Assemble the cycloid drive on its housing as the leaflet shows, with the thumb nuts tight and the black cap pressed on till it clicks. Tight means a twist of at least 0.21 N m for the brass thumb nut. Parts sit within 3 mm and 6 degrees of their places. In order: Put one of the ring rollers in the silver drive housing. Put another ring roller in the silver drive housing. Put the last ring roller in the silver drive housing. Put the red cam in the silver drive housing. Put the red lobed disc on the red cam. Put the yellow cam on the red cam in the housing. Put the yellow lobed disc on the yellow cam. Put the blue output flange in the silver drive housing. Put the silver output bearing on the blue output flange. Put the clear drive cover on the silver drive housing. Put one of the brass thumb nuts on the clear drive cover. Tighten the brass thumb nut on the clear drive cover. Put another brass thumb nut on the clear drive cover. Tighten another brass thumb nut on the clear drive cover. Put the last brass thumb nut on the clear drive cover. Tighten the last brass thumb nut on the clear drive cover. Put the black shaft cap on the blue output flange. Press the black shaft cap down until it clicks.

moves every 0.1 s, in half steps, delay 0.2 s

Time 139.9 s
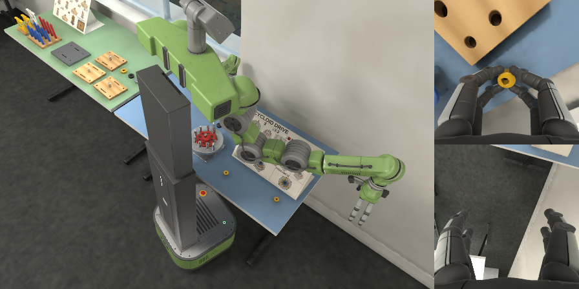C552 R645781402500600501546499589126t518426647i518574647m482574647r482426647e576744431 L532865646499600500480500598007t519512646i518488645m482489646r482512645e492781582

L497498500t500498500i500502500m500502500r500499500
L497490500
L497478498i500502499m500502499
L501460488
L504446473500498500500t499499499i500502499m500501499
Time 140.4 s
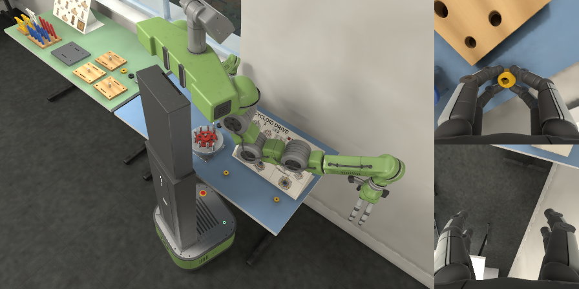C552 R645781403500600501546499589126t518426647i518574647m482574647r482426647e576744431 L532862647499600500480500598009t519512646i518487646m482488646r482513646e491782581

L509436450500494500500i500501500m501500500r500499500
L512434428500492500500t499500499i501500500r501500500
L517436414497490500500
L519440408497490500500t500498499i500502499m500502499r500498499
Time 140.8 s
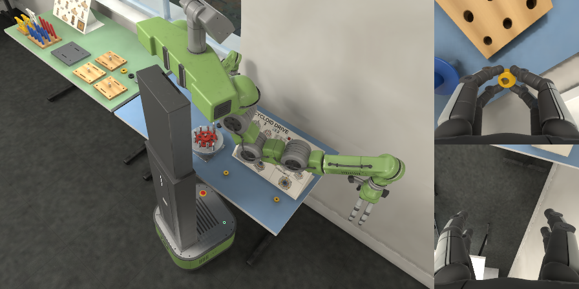C552 R645781403500600501546499589126t518426647i518574647m482574647r482426647e576744431 L534850637499600501476499597009t518513646i518487646m482488646r482513646e488785571

L520450406497490500500t500496499i500505498m500505498r500496499
L518458405497490500500t500495499i500506498m500507498r500494498
L516470404497490500500i500507498m500507498
L517480399497490500500i500505498m500505498
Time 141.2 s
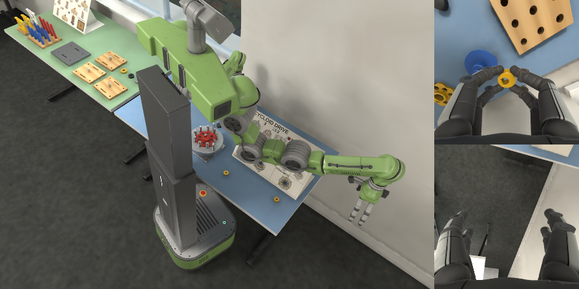C552 R645781402500600501546499589126t518426647i518574647m482574647r482426647e576744431 L537840620500600501470499595008t519512646i518488646m482488646r482513646e485788560

L515492396497488500500t500497499i500503499m500503499r500497499
L515502396497490500500t500499499i500501499m500501499r500499499
L514516407497492500500i500501500r501500500
L511528425497494500500t499500500i501500500m501500500r501501500
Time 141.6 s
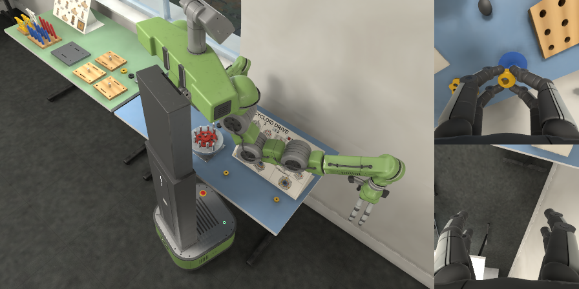C552 R645781402500600501546499589126t518426647i518574647m482574647r482426647e576744431 L542836596500600500462499592008t519512646i518488646m482488646r482513646e480790549

L506534453t499498499i501502499m501502499r501498499
L503530478i501503498
L500518493i501503499
hold
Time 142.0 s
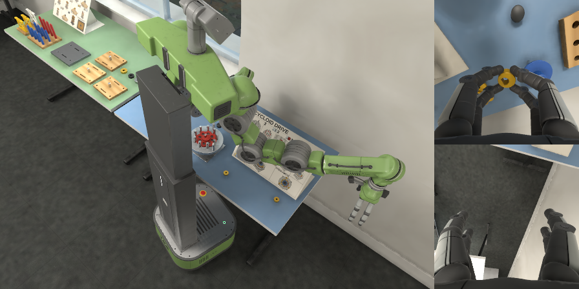C552 R645781402500600501546499589126t518426647i518574647m482574647r482426647e576744432 L544842585499600500459500591009t518512646i518488646m482488646r482513646e477792545

L497500500t500497499i501504499m501504499r501497499
Lr501496499
hold
R497488500e502490501 L497490500r501497499e500490500
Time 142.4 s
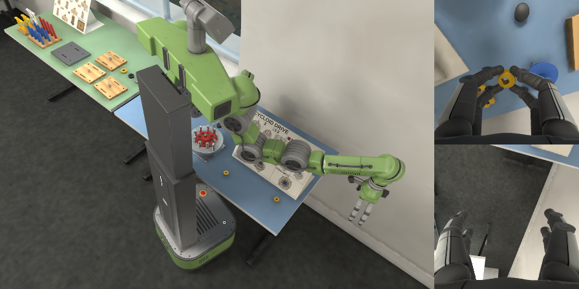C552 R645781402500600501546499589126t518426647i518574647m482574647r482426647e576744431 L544843584499600499460500591008t518512646i518488645m482488646r482513645e477793545

R497472500e502476501 L497474500m501503499e500474500
R497456500e502460501 L497460500i501503499m501503499e500460500
R496448502e502452501 L497450500i501503499m501503499r501498500e502454501
R494440501e503446500 L497442500t500498499m501503499r501498500e502452501
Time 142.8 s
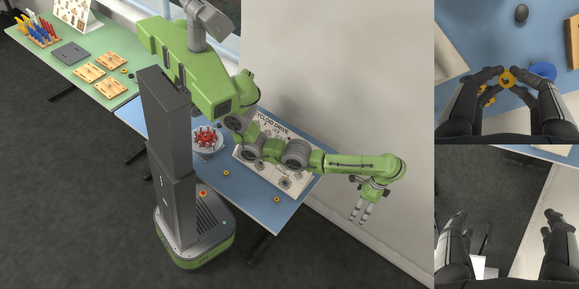C552 R645777402500600501546499589126t518426647i518574647m482574647r482426647e576739431 L544840584499600499460500591008t518512646i518488645m482488646r482512645e477788545

R497444500e503448500 L497444500i501502499m501502499e502452501
R497450500e503452500 L497450500i501502499r501498499e502452501
R497456500e500456500 L497456500i501502499r501498499e502454501
R497464500e500464500 L499466502e500456500
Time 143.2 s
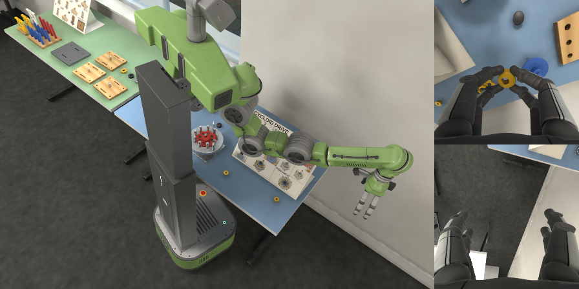C552 R645766402500600501546499589126t518426647i518574647m482574647r482426647e576728431 L544828584499600499460500591008t519512646i518488645m482488646r482513646e477778545

R497478500e500478500 L497480500i501503499m501503499r501497499e500472500
L497494500i501504499m501504499r501497499
R494500501 Lt499497499i501504499m501504499r501497499
Li501504499m501503499r501497499
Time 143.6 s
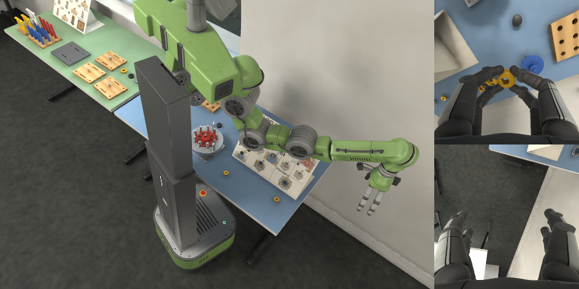C552 R645760402500600501546499589126t518426647i518574647m482574647r482426647e576723431 L544823584499600499460500591008t519512646i518488645m482488646r482513646e477772545

Li501503499m501503499r501497499
hold
Lt500498499i501502499m501502499r501498499 B496500500
R497496500 Li501502499m501502499r501498499 B487501500
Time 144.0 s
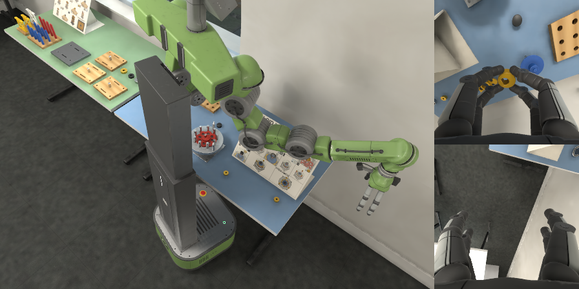C552 R645760402500600501546499589126t518426647i518574647m482574647r482426647e576723431 L544823584499600499460500591008t518512646i518488646m482488646r482513646e477772545

Li501502499m501502499r501498499 B474502501
Li501503498m501503499r501498499 B461503501
Lt500497499i501504498m501504499r501497499 B451504501
Li501505499m501505499r501496499 B443505501
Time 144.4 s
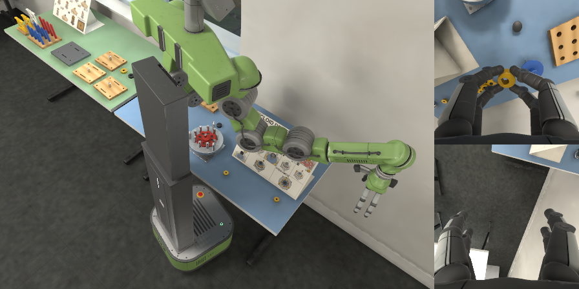C552 R635760397500600501546499589126t518426647i518574647m482574647r482426647e567723427 L534823579499600499459500591008t518512645i518488645m482488646r482513646e468772540

Li501505499m501505499r501496499 B438505501
Li501505498m501504498r501496498 B435505502
Li501503499m501503499r501496499 B435505502
Li501503499m501502499r501497499 B437505502
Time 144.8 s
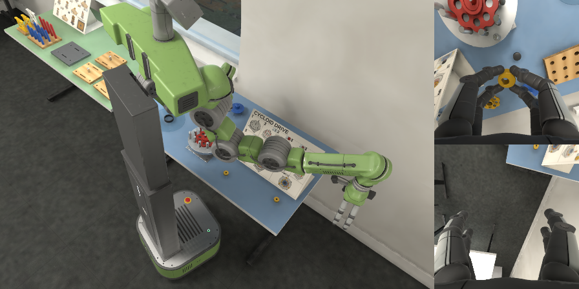C552 R610760384500600501546499589126t518426647i518574647m482574647r482426647e545723415 L508822566499600499459500591007t519512646i518489645m482489646r482513646e445772528

Li501502499m501502499r501498499 B442505501
Lt499498500i501502499m501502499r501498499 B449504501
Li501503499m501503499r501498499 B458503501
Li501503499m501503499r501498499 B469502501
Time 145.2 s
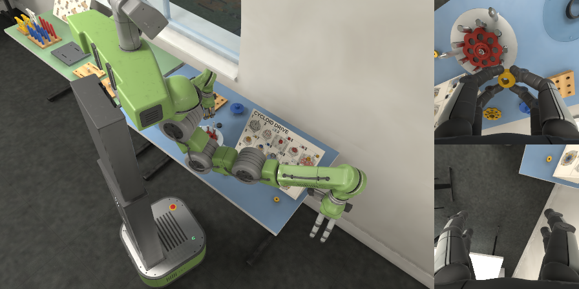C552 R592760374501600501546499589126t518426647i518574647m482574647r482426647e524723403 L490822556499600499459500591008t519512646i518488645m482488646r482513646e424772516

Li501502499m501502499r501498499 B481502500
Li501502499m501502499r501498499
Li501502499m501502499r501498500
hold
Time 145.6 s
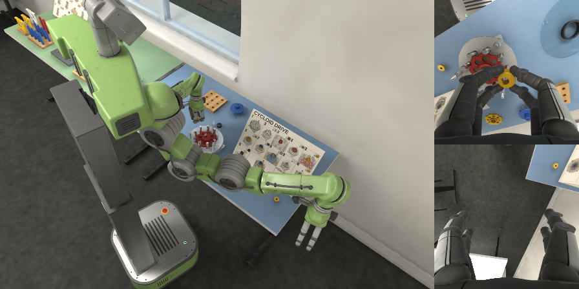C552 R583759370501600501545498589126t518426647i518574647m482574647r482426647e515723399 L481822551500600500459500591008t518512646i518488645m482488646r482513645e415772511

Li501503499m501502500r501498500
Li501502499m501502499r501499499
R488494496 Lt500499500i501502500m501502500r501499500
Li501501500m501501500r501500500
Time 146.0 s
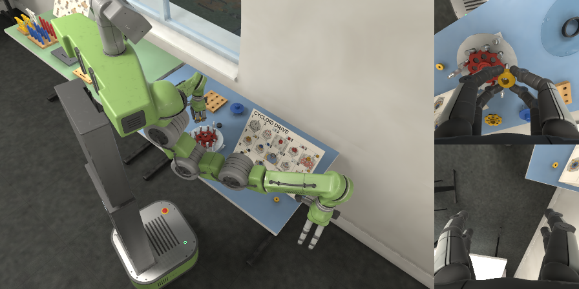C552 R586760371500600501545499589126t518426647i518574647m482574647r482426647e516723399 L483823552499600499459500591008t518512646i518488645m482488646r482513646e416772512

Lt500499499i501501500m501501500r501500500
Li501500500m501500500r501500500
Lt500500499i501500500r501501500
Lt500499500i501501500m501501500r501500500
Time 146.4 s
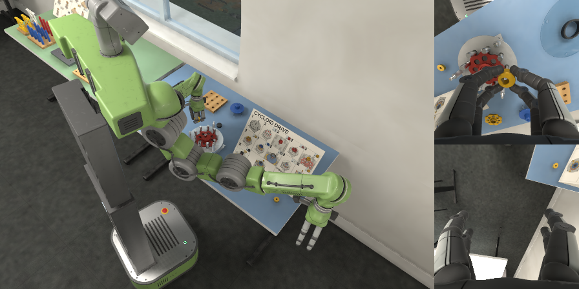C552 R584760370500600501545499589126t518426647i518574647m482574647r482426647e516723399 L482822551499600499459500591009t518512646i518487646m482487646r482513646e416772512

L505500489500498500500t500498500i501503499m501503499r501497499
L518500476500496500500i501503499m501503499r501497499
L534506463500494500500i501503499m501503499r501497499
L548512454500492500500i501502499m501502499r501498499
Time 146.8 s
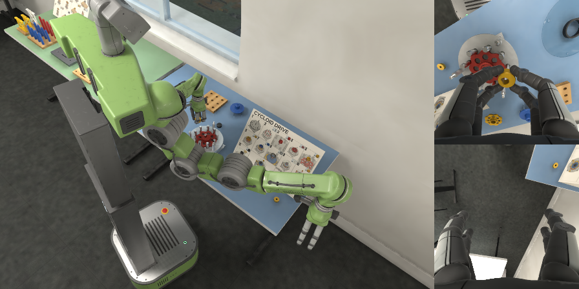C552 R585760371500600501545499589126t518426647i518574647m482574647r482426647e516723399 L484823549499600499457500590009t519512646i518488646m482488646r482513646e416772511

L544532460498492499500t499499499i501501499m501501499r501499499
L528554476500494497500i501500500m501500500r501500500
L510556490500496497500i501500500m501500500r501500500
L500544497t500498499i501502499m501503499r501498499
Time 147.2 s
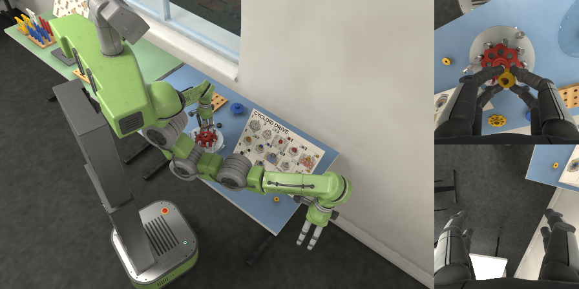C552 R585760371500600501545499589126t518426647i518574647m482574647r482426647e516723399 L493830541499600499453500588009t518512646i518487646m482487646r482513646e421773511

L494524501t500497499i501505498m501506498r501496498
L494510501t500496499i501505498m501506498r501495498
Lt500498499i501503499m501504498r501497499
Li501502499m501503499r501498500
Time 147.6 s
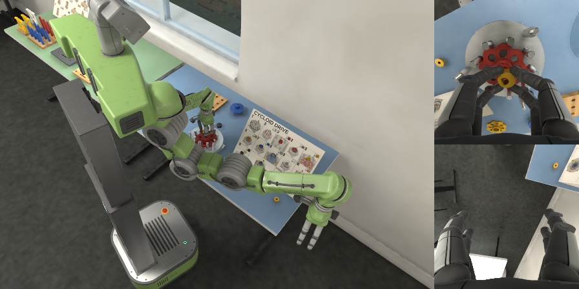C552 R585760371500600501545499589126t518426647i518574647m482574647r482426647e515723399 L493836541499600499452500588008t518512646i518488645m482488646r482513645e420774511

Li501502499m501502499r501498500
L497500500500508500500i501503499m501503499r501497499
L497504498500520500500i501503499m501503499r501496499
L495510496500518500500t500497499i501503499m501504499r501496499
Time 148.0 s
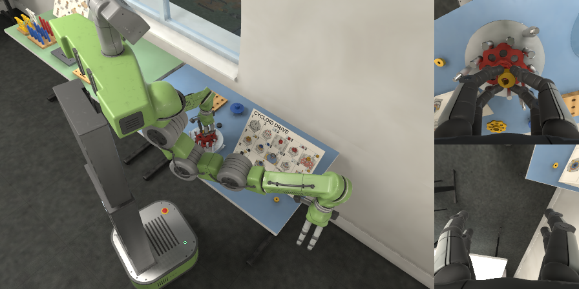C552 R585760371500600501545499589126t518426647i518574647m482574647r482426647e516723399 L493836541499600499454500589008t519512646i518488645m482488646r482513646e420774511

L494514498i501503499m501504499r501496499
L496512499i501503499m501504498r501497498
Li501503500m501504499r501497499
L497500500t499498500i501503500m501503499r501498499
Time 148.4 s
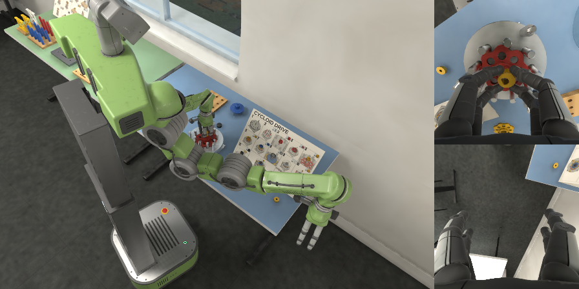C552 R585760371500600501545499589126t518426647i518574647m482574647r482426647e515723399 L493839540499600499461500592008t519512646i518488645m482488646r482513646e420774511

Li501503499m501503499r501497499
Li501502499m501503499r501498500
L497506500500502500500t500498499i501502499m501503499r501498499
L496514499t500499499i501501499m501502499r501499499
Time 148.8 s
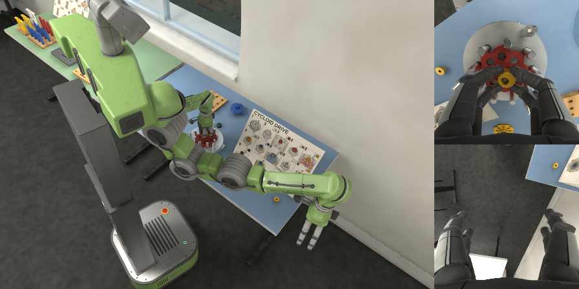C552 R585760371500600501545499589126t518426647i518574647m482574647r482426647e516723399 L493839540499600499461500592008t518512646i518488646m482488646r482513646e420774511

L496516499i501500500m501501500r501499500
L497514500i501501500m501501500r501499500
Lt500498499i501502499m501502499r501497499
L497502500i501503499m501503499r501497499
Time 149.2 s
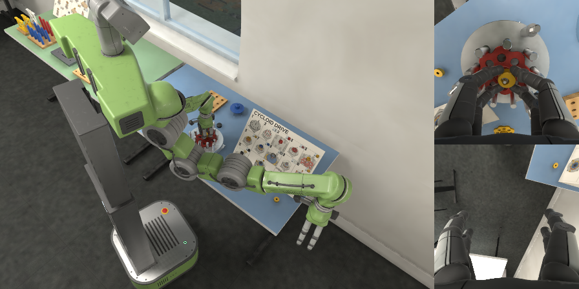C552 R585760371500600501545499589126t518426647i518574647m482574647r482426647e516723399 L493842540499600499462500592009t518512646i518487646m482487646r482513646e420774511

Li501503499m501503499r501498499
Li501503499m501503499r501498499
Li501502499m501503499r501498499
Lt500499500i500501500m500501500r501499500
Lt500501500i500499500m500499500r500500501
Lr500501500
Lt500502500i500498500m500498500r500502500
L497494500t500503500i500497500m500497500r500503500
L497484500t500504500i500495500m500495500r500505500
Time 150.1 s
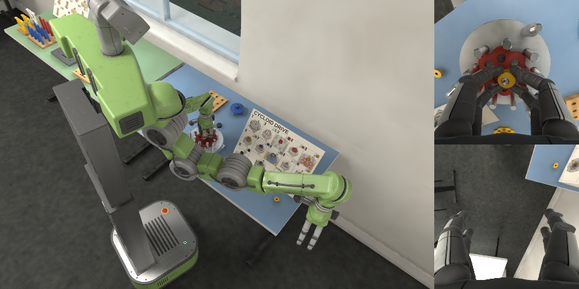C552 R585760371500600501545499589126t518426647i518574647m482574647r482426647e516723399 L493842540499600499462500592010t519513646i518487646m482487646r482514646e420774511

L498464499
L500444497t500503500m500496500
L504424498i500498501
L506408502t500502501r500501501
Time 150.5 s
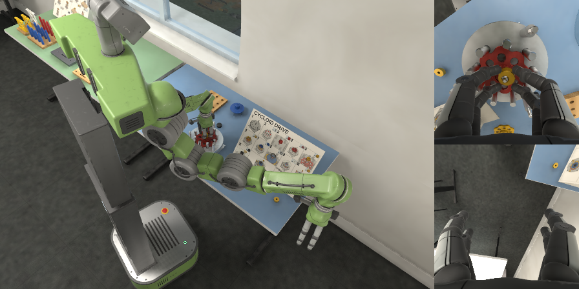C552 R585760371500600501545499589126t518426647i518574647m482574647r482426647e516723399 L493837540499600499462500592019t519517646i518482646m482482646r482518646e419774511

L514402505
L519402504i500499500
L525404503
L529402504
